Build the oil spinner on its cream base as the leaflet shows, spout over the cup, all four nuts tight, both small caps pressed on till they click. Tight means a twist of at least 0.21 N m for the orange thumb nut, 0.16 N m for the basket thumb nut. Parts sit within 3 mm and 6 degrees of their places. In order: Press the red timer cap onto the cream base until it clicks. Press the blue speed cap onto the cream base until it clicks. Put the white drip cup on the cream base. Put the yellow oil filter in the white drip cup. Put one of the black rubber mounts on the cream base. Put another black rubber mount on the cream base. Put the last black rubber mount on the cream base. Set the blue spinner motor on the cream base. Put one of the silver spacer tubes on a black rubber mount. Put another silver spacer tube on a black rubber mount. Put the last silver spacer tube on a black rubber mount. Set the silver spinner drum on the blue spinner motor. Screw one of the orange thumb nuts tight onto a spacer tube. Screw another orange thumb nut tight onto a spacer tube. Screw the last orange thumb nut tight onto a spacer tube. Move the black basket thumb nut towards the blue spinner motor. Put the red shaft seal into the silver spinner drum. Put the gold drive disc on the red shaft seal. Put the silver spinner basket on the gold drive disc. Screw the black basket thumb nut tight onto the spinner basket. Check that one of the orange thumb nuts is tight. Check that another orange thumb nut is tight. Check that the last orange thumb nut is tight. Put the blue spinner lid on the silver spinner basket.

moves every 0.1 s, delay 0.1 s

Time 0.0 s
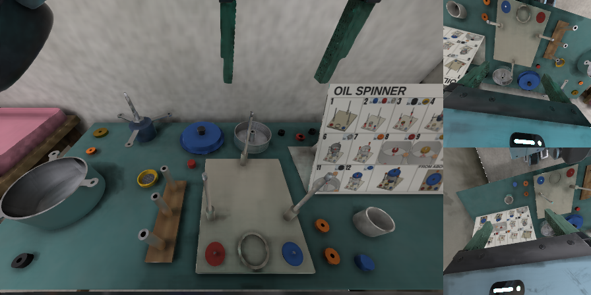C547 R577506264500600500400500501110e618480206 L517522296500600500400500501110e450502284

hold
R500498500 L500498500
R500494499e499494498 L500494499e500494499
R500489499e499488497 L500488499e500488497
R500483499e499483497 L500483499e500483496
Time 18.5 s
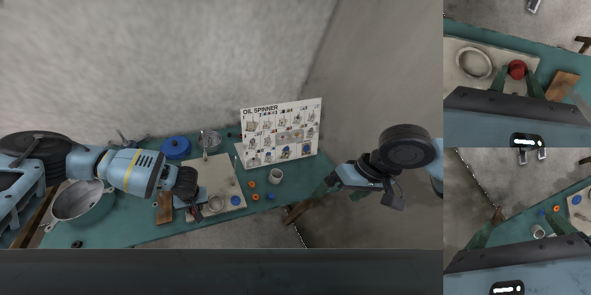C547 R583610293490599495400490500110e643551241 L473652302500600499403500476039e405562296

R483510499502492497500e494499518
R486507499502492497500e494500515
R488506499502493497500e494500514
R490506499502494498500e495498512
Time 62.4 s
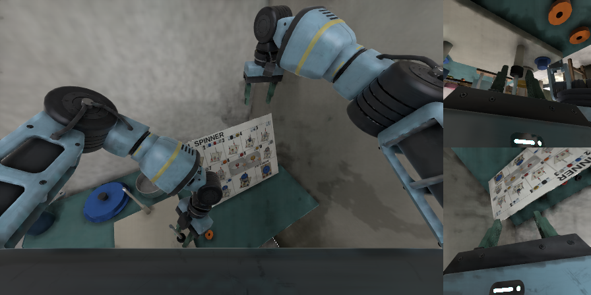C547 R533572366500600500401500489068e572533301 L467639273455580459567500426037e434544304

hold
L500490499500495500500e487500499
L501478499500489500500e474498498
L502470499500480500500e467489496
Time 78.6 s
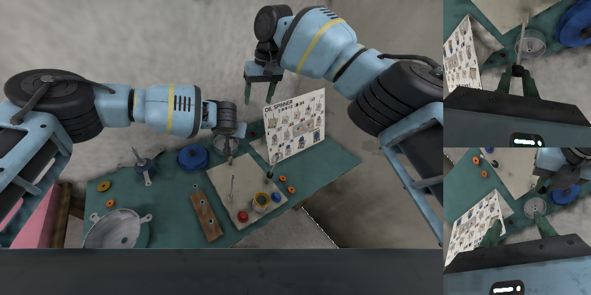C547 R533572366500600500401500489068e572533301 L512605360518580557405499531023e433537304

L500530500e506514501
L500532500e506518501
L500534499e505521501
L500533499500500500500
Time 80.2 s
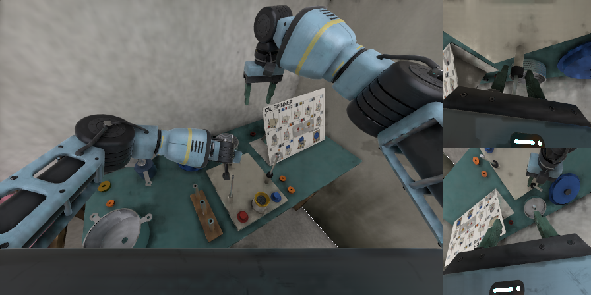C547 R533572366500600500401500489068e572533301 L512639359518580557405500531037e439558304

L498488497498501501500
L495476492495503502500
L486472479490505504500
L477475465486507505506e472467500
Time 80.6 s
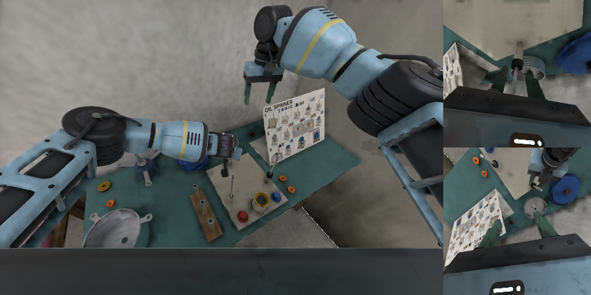C547 R533572366500600500401500489068e572533301 L510632356518584552406499534037e436554304

L472479456484508506500e469469498
L470485453484508507500e471476496
L470490452484508507500e473482495
L469491452484508508500e476484494
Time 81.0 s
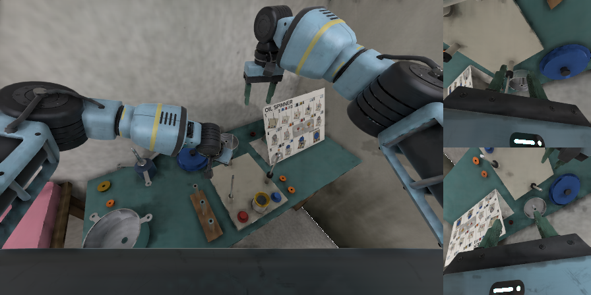C547 R533572366500600500401500489068e572533301 L498624337514594530411499545043e423541303

L467494451484509509500e477488493
L467496451485509509500e479490493
L466498451485508509500e481493493
L466499452485508510500e483495494
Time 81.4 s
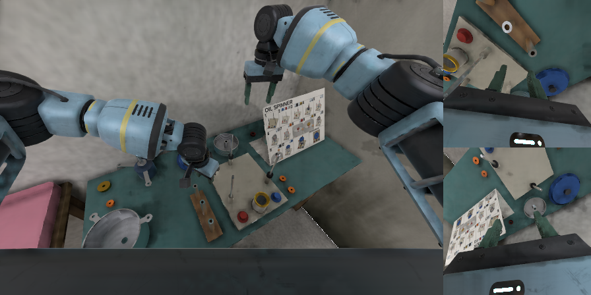C547 R533572366500600500401500489068e572533301 L484621316504600507417500556043e413535300

L466500453486508511500e485496494
L465502451486508511500e488498495
L465502452487508511500e490498496
L464504453487508512500e493501497
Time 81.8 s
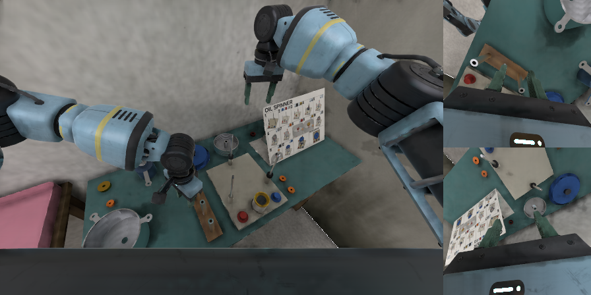C547 R533572366500600500401500489068e572533301 L468621296489599487425500566043e406533298

L464505453487508512500e496503498
L464507452488508513500
L465509451488508513500
L466509454489508513500
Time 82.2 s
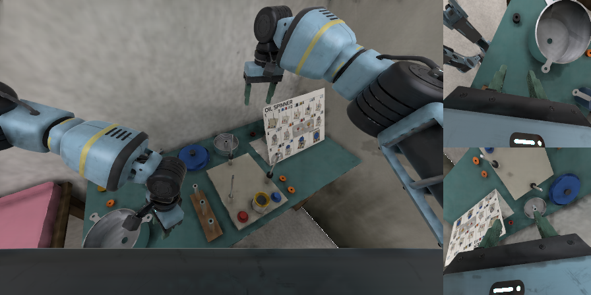C547 R533572366500600500401500489068e572533301 L453624275468591473434499575043e403534297

L467512456489508513500e504524504
L468516457489508514500e499542502
L469521459490508514500e499553499
L471525462491508514500e501556495
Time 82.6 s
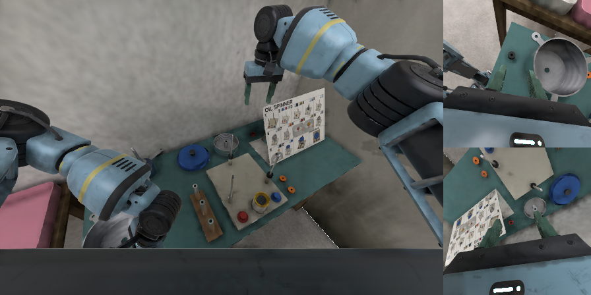C547 R533572366500600500401500489068e572533301 L438630255447577464444500583043e404546298

L476529469492508513500e509550495
L482531478493506511500
L489526488495504508500
L495519496497503505500
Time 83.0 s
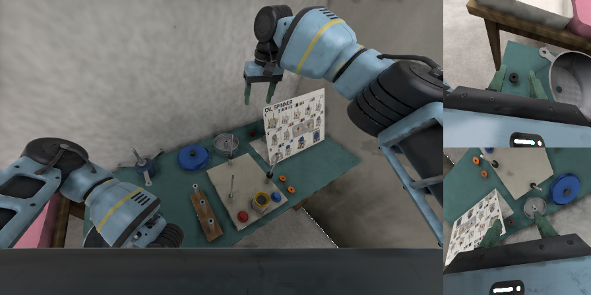C547 R533572366500600500401500489068e572533301 L428643244431561462452500588043e407568296

L499511500499502502500
L500505501
hold
hold
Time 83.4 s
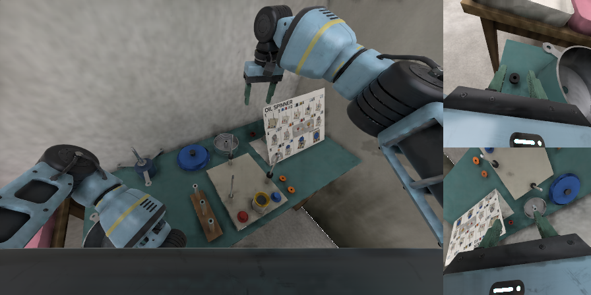C547 R533572366500600500401500489068e572533301 L427647243428559463455500589043e410573296

hold
L499507500
L499514499e497514494
L499519499e493520490
L498520500e496517491
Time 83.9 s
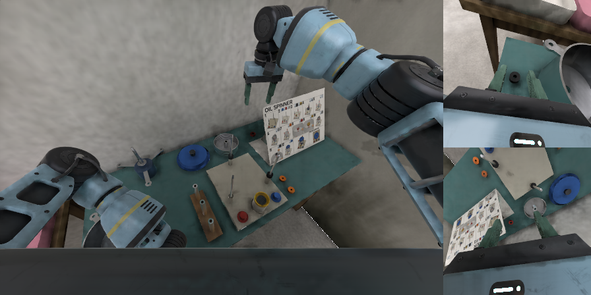C547 R533572366500600500401500489068e572533301 L427650243428559463455500589043e410575294

L499516501
L500510500500500500500
hold
L500501499
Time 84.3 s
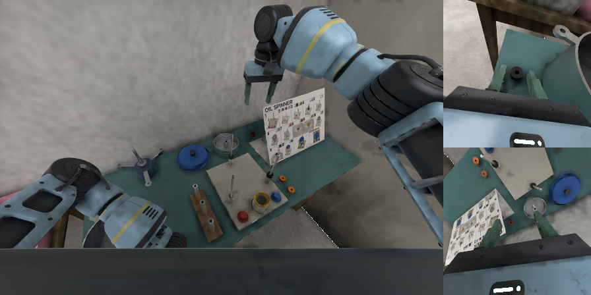C547 R533572366500600500401500489068e572533301 L426657243428559463454500589043e409580292

L500501499500500500460
L500500500500500500460
L500500500500500500462
L500500500
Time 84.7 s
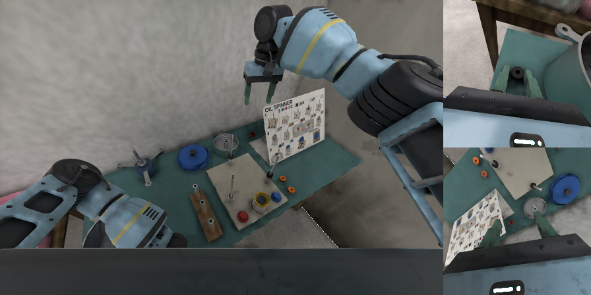C547 R533572366500600500401500489068e572533301 L426657243428558463454500589026e409581292

L500500500
hold
hold
L500492500
L501483500500498500500
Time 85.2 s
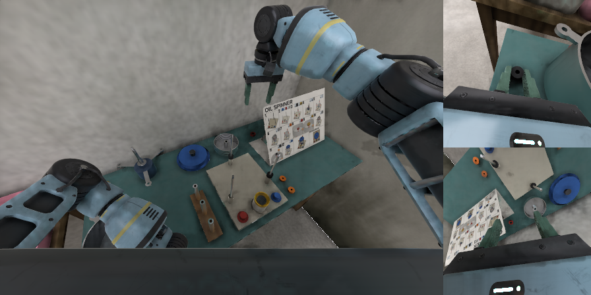C547 R533572366500600500401500489068e572533301 L426657243428558463454500589025e409581292

L504468501500491500500
L507455503500484500500
L512450507500482500500
L516450512499481500500
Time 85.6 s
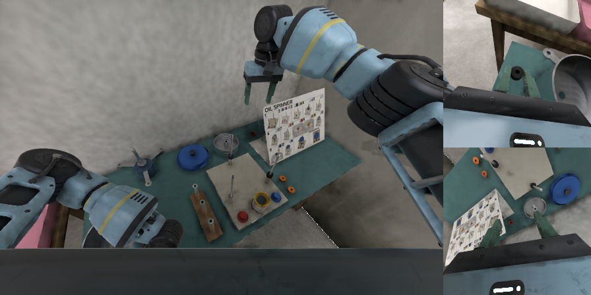C547 R533572366500600500401500489068e572533301 L429641244435559452441500580025e402572293

L522453516499481501500e487467502
L526458519499481501500
L530463522499481500500
L532466525500481500500
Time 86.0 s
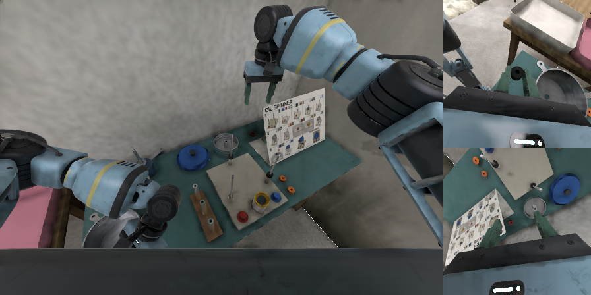C547 R533572366500600500401500489068e572533301 L439621251451559436420500561025e396558293

L535469527500481500500
L538471529499481500500
L539475530499482500500
L539480532500482500500e514489508
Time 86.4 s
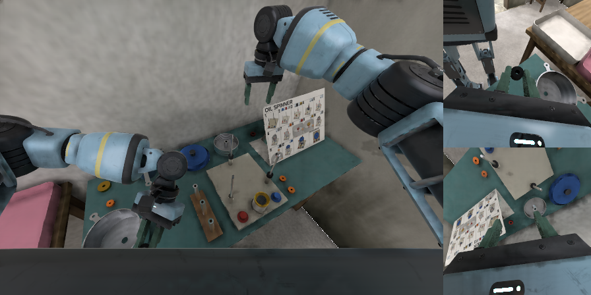C547 R533572366500600500401500489068e572533301 L455608263471559424407500536025e398551295

L539483533500481500500e516491508
L540484534500481500500e516494508
L540485535500481500500e517496507
L540487536500481500500e519497507
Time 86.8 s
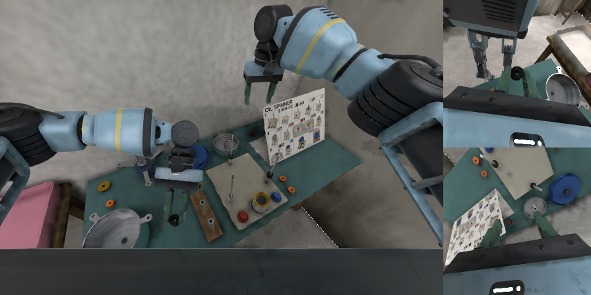C547 R533572366500600500401500489068e572533301 L472600278493559419400500508025e405547298

L540490536500481499500e520498507
L541494535500482500500
L542496536501482500500
L544498536501481500500
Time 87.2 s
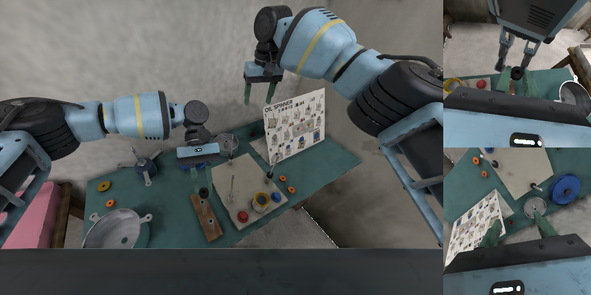C547 R533572366500600500401500489068e572533301 L491596293516558420402500481025e414547301

L541500534500482500500e524512505
L535501530500485500500e522513503
L523506521501490500500
L513509511501494500500
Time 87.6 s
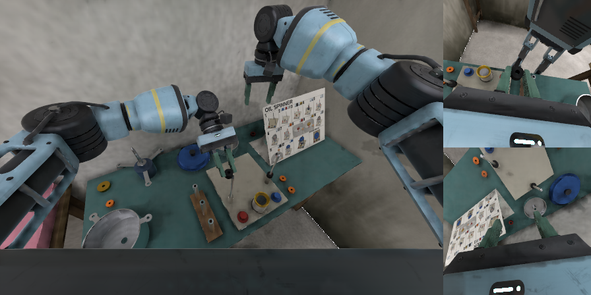C547 R533572366500600500401500489068e572533301 L507595307534558426409500458025e425550304

L505510504
L501506501
hold
hold
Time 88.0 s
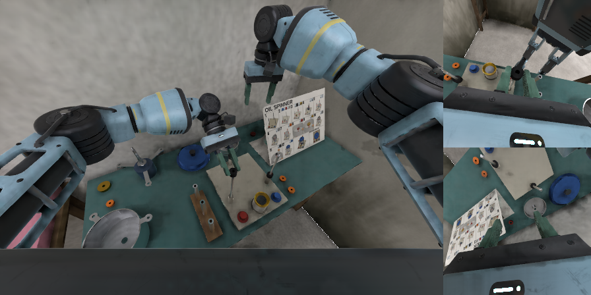C547 R533572366500600500401500489068e572533301 L509598309537559428411500454025e428553304

hold
L500501501
L501502501499500499500
L502504500
L501505500
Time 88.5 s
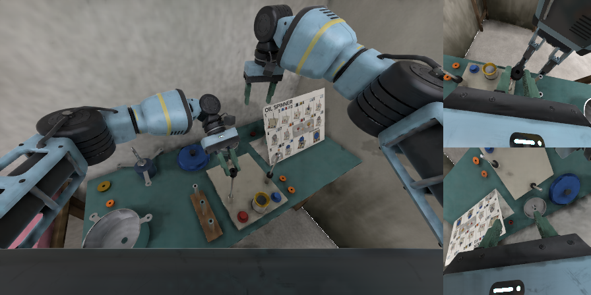C547 R533572366500600500401500489068e572533301 L510599309537558427411500454025e428553304

L500505500
L500505500
L501505501
L501505501
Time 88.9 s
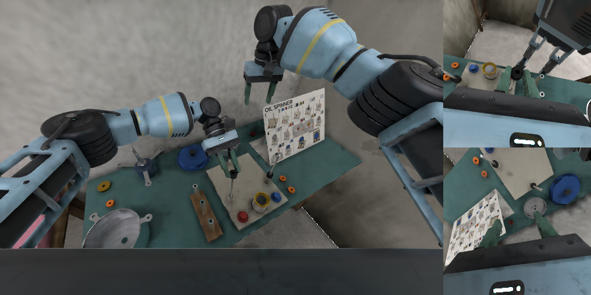C547 R533572366500600500401500489068e572533301 L510601309537558427411500455025e429555304

L500506501
L500507500
L500505500
hold
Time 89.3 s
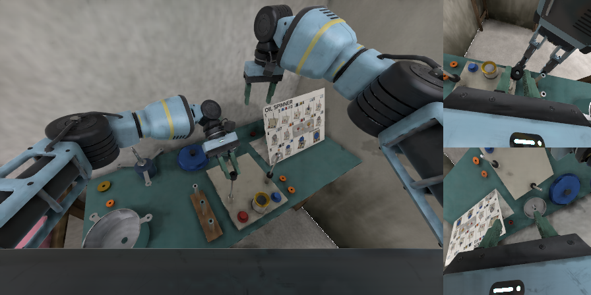C547 R533572366500600500401500489068e572533301 L510604309537558427411500455025e429556303

hold
L500508501
L500517501
L500529501
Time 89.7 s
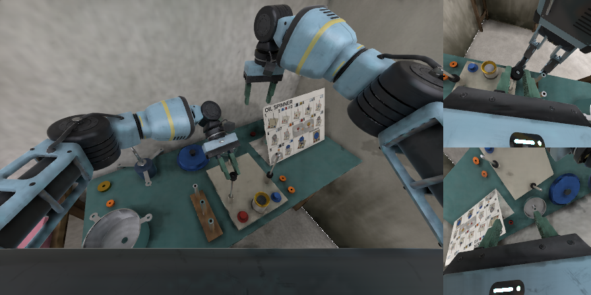C547 R533572366500600500401500489068e572533302 L510605310537557427411501455025e430557304

L500534501e506515498
L500532501e507513498
L500534501e508516497
L500534502e509518496
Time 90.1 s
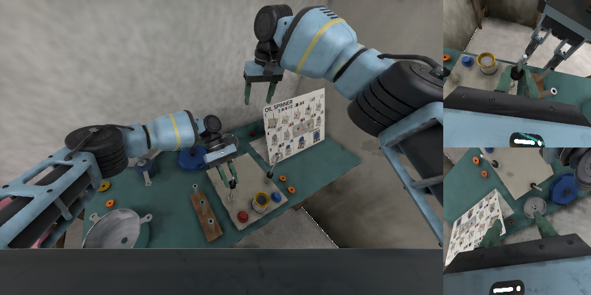C547 R533572366500600500401500489068e572533301 L510619309537557427411500455025e433563302

L501532502e511517495
L501531502e512516495
L501528502e511514495
L501521502e508510496
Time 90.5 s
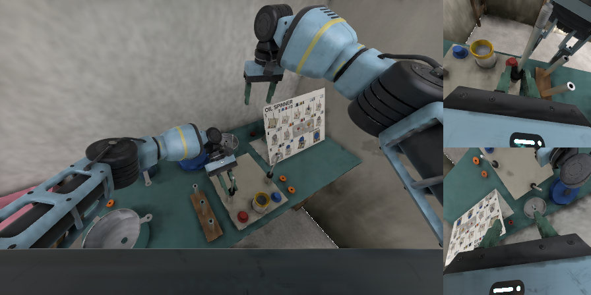C547 R533571366500600500401500489068e572533301 L510633309537557427411500455025e438571300

L501514501501499500500e506507497
L501509501
L500503501500500500514
L500501501500500500512
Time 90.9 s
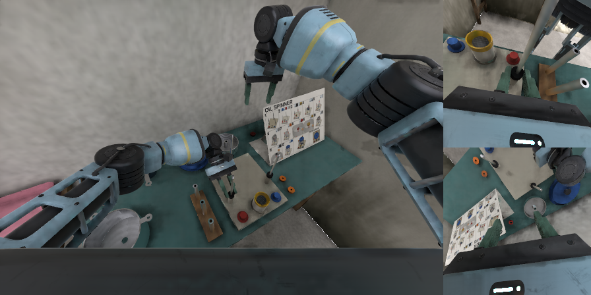C547 R533572366500600500401500489068e572533301 L510639310537558427411500455025e440575299

hold
hold
hold
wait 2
R513501501 L499488501502500501500
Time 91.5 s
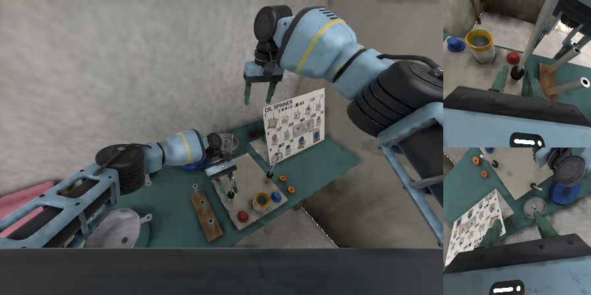C547 R533572366500600500401500489068e572533301 L510639310537558427411500455037e441575299

R527501501 L496476502504499502500
R541501499 L487466506507499503500
R549502498 L477463509509500505497e466464508
R552503499 L468465512510500506500e464462505
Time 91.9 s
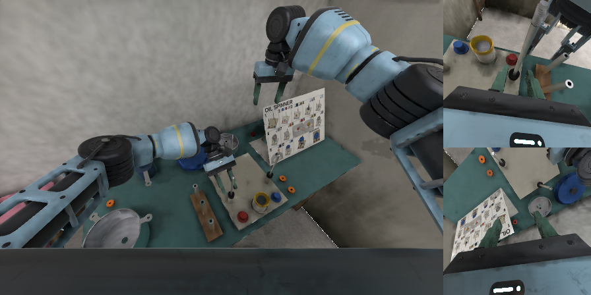C547 R543572366500600500401500489068e580534300 L507630311536563431411501454037e433568301

R553505500 L461472513510500506500e464467500
R553505501 L457476516510499505500e466471496
R553506501 L456480518510499505500e469473494
R554509501 L455483518510500506500
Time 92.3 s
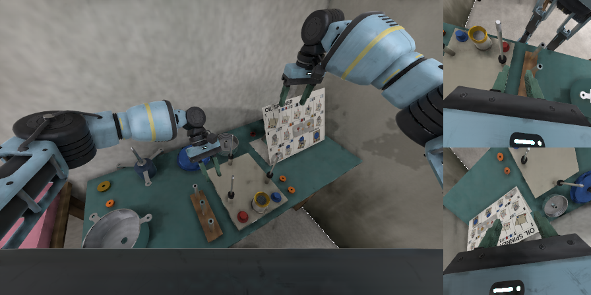C547 R567574365500600500401500489068e595536295 L491616317531576443412501453034e416553302

R554513502 L454485517510500506500
R552514501 L453486518510500506500
R547518500e517505491 L452490519510500506500e475483488
R538523500 L451492519510499506500e476484488
